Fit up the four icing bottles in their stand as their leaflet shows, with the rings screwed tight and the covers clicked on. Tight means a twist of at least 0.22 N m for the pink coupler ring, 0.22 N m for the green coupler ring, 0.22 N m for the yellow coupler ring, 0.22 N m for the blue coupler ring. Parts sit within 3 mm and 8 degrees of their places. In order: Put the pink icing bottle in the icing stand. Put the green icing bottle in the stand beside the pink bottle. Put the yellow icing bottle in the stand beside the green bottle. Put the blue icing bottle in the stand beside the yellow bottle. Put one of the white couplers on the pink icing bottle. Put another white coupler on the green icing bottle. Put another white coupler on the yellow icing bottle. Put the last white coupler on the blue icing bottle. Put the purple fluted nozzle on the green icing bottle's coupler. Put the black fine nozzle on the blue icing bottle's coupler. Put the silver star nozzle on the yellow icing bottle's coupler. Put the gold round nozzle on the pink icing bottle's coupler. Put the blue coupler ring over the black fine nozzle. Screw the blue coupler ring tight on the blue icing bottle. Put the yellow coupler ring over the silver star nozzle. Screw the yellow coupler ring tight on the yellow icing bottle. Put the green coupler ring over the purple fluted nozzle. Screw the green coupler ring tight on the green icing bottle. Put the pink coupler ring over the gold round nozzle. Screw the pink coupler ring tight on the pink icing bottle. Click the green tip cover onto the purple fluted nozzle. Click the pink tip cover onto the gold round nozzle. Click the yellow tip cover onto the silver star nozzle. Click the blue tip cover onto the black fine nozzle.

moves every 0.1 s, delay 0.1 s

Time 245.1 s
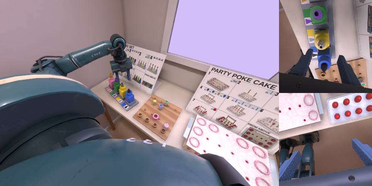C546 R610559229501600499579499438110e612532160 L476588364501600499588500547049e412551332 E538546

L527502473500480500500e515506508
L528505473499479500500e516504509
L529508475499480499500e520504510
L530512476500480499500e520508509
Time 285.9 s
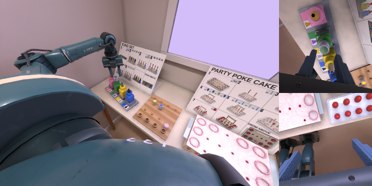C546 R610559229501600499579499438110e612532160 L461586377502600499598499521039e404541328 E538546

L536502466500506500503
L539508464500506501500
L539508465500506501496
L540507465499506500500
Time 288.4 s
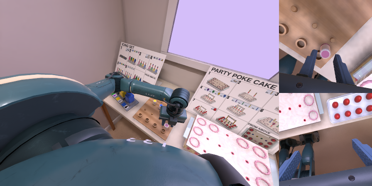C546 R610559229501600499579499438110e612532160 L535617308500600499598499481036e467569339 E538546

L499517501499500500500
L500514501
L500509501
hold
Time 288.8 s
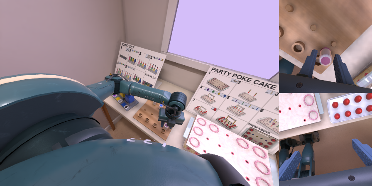C546 R610559229501600499579499438110e612532160 L535624309500600498598499481036e465572338 E538546

L500501500
L500500500500500500481
hold
hold
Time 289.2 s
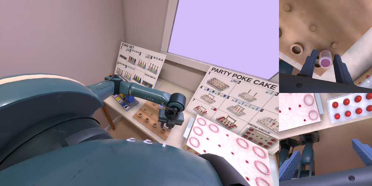C546 R610559229501600499579499438110e612532160 L535625309500600498598499481027e465572338 E538546

hold
L500498500
L500491501
L497482504
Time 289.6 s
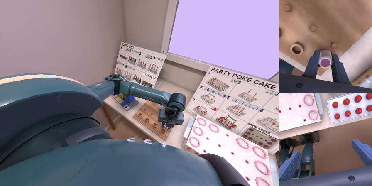C546 R610559229501600499579499438110e612532160 L535624309500600498598499481026e466571338 E538546

L487476514
L475475524
L469474531
L468475533
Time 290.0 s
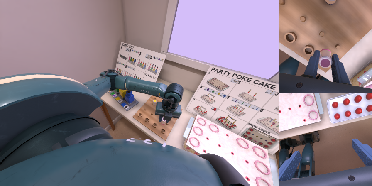C546 R610559229501600499579499438110e612532160 L527613316501600498598499481026e454564343 E538546

L466475534
L464476533
L465476532
L465475531
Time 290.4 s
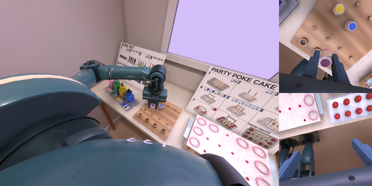C546 R610559229501600499579499438110e612532160 L512602331501600498598499481026e436554343 E538546

L465474531
L466475531
L465479533
L464482536
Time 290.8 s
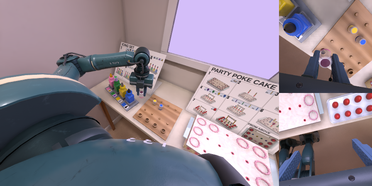C546 R610559229501600499579499438110e612532160 L496591345501600498598499480026e420546339 E538546

L463487536
L463490536
L462493536
L461495537
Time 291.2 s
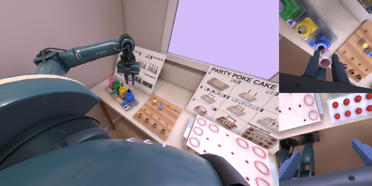C546 R610559229501600499579499438110e612532160 L480585361501600498598499480026e410541333 E538546

L461497537
L460497537
L461497536
L462498536501500500500
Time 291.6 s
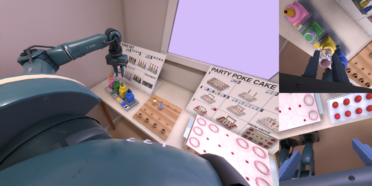C546 R610559229501600499579499438110e612532160 L462584378501600498598499481026e405538329 E538546

L463499536
L466502534
L477508524
L488514512
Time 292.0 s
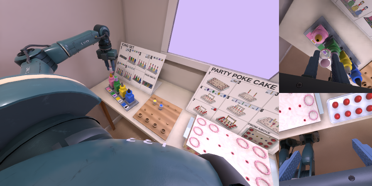C546 R610559229501600499579499438110e612532160 L446584392501600498598498481026e406539330 E538546

L496516504
L499514500
L500508500
hold
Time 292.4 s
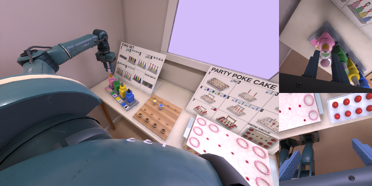C546 R610559229501600499579499438110e612532160 L444590394501600499598499480026e406539330 E538546

L501500500
hold
hold
hold
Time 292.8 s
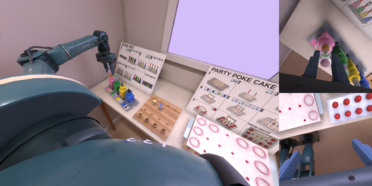C546 R610559229501600499579499438110e612532160 L445590394501600499598499481026e406540330 E538546

L500501500
L500503502
L500504503
L500504502
L500505501
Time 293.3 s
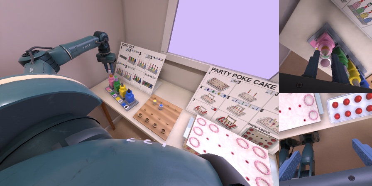C546 R610559229501600499579499438110e612532160 L445592395501600499598499481026e406540330 E538546

L500505500
L500505500500497500500
L500505500500490500500
L500505500500485500500
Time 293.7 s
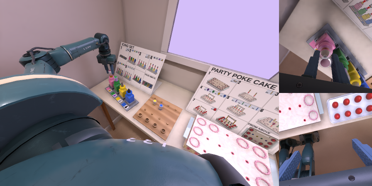C546 R610559229501600499579499438110e612532160 L445594395501600499599499488026e406540330 E538546

L500504500500483500500
L500504500500482500500
L500504500500482500500
L500504500500485500500
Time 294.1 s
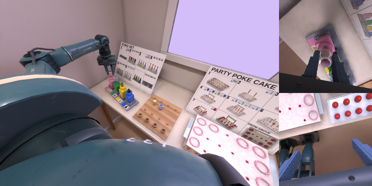C546 R610559229501600499579499438110e612532160 L444596395501600499599499515026e406541330 E538546

L500504501500492500500
L500504500
L500504500
L500505500
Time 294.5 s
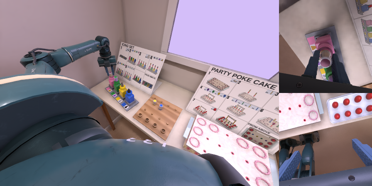C546 R610559229501600499579499438110e612532160 L444597395501600499598499522026e406541330 E538546

hold
L501504501
hold
hold
L500501501500500500500
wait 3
